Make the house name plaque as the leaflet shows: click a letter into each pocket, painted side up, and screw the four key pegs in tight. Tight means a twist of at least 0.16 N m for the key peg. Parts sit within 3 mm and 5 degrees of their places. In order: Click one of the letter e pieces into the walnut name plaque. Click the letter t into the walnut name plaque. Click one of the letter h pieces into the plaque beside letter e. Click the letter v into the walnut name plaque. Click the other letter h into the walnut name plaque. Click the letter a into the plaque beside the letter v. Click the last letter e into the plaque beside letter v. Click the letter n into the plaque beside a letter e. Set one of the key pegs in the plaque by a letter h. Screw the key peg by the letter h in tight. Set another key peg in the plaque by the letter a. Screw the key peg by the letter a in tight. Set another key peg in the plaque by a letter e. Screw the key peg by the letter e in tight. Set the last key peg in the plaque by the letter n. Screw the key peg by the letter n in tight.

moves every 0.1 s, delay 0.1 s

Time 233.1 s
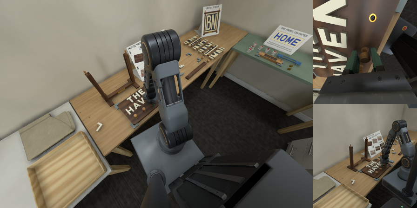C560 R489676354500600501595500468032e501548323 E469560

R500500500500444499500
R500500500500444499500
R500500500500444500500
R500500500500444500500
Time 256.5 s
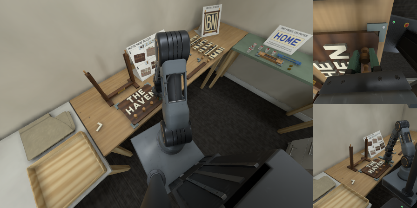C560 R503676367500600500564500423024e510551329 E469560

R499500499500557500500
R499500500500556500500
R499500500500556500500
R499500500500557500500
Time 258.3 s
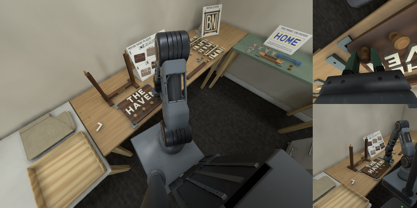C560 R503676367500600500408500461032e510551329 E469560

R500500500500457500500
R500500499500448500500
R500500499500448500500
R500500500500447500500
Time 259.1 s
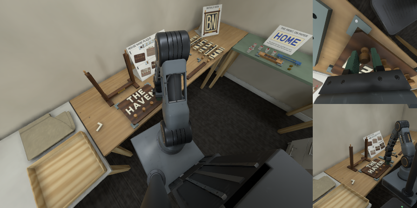C560 R503676367500600500511500401032e510551329 E469560

R500500500500448500500
R500500500500447500500
R500500501500447500500
R500500500500447500500
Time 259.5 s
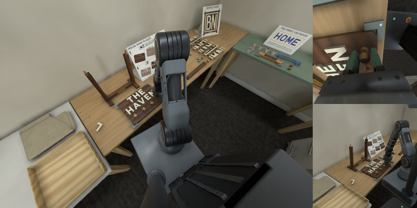C560 R503676367500600500584500445032e510551329 E469560

R500500500500447500500
R500500500500448500500
R500500500499448500500
R500500500499448500500
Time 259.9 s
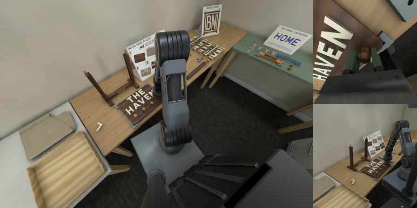C560 R503676367500600500598500520032e510551329 E469560

R500500500500447500500
R500499500500447500500
R500499500500447500500
R500500500500447500500
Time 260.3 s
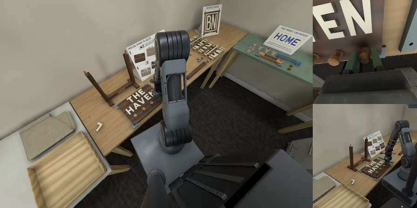C560 R503676367500600500555500583032e510551329 E469560

R500500500500448500500
R500500500500448500500
R500500500500447500500
R500500500500447500500
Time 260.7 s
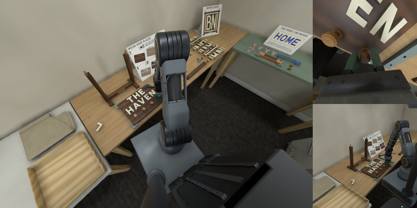C560 R503676367500600500490500600032e510551329 E469560

R500500500500447500500
R500500500500448500500
R500500500500448500500
R500500500500447500500
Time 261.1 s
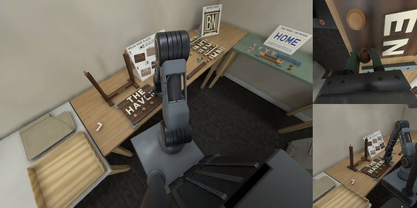C560 R503676367500600500417500556032e510551329 E469560

R500500500500451500500
R500500500500469500500
R500500500500489500500
hold
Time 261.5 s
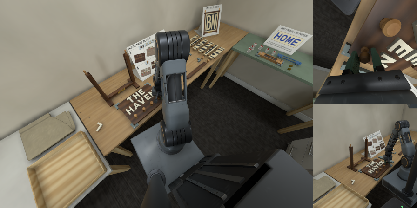C560 R503676367500600501400500504032e510551329 E469560

R500500500500500500468
hold
hold
hold
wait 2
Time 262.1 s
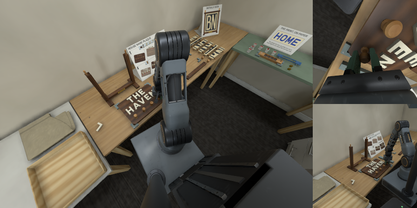C560 R503676367500600501400500502025e510551329 E469560

R500500500500504500500
R500500500500523500500
R500500500500544500500
R500500500500555500500
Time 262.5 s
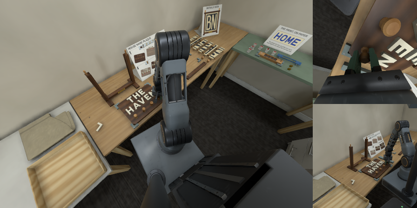C560 R503676367500600501401500516024e510551329 E469560

R500500500500556500500
R500500500500557500500
R500500500500557500500
R500500500500557500500
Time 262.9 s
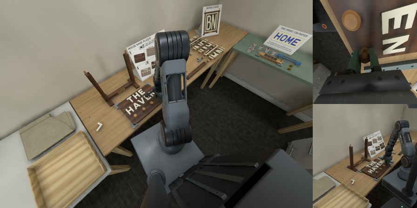C560 R503676367500600500444500583024e510551329 E469560

R500500500500556500500
R500500500500556500500
R500500500500556500500
R500500500500557500500
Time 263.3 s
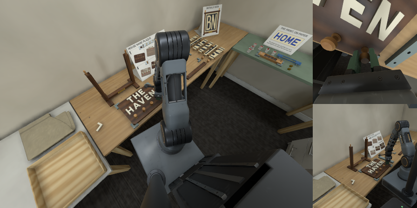C560 R503676367500600500535500594024e510551329 E469560

R500500500500556500500
R500500500500556500500
R500500500500557500500
R500500500500557500500
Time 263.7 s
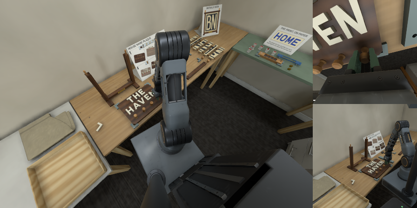C560 R503676367500600500593500537024e510551329 E469560

R500500500500556500500
R500500500500556500500
R500500500500556500500
R500500500500557500500
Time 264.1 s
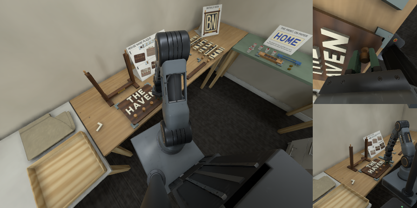C560 R503676367500600500590500456024e510551329 E469560

R500500500500557500500
R500500500500556500500
R500500500500556500500
R500500500500557500500
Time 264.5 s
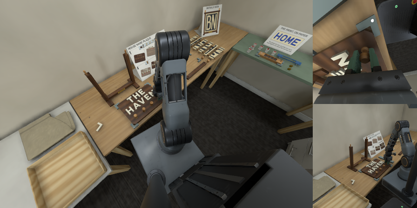C560 R503676367500600500537501407024e510551329 E469560

R500500500500557500500
R500500500500556500500
R500500500500556500500
R500500500500556500500
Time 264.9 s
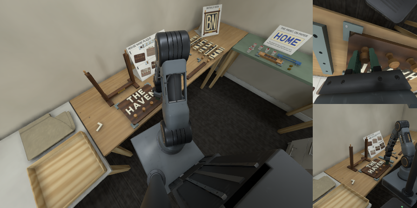C560 R503676367500600501456501410024e510551329 E469560

R500500500500552500515
R500500500500533500508
R500500500500513500500
hold
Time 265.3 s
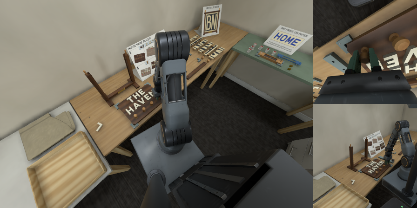C560 R503676367500600501409500459028e510551329 E469560

hold
hold
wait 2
R500500500500478500500
R500500500500456500500
